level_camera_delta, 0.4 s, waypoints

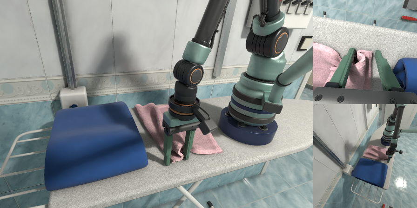R 71 350 360, 0 100 0, -92 0 -40, 46. Camera 1244, 2 47 88, 100 -5 0

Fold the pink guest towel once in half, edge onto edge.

R500500501500500500497
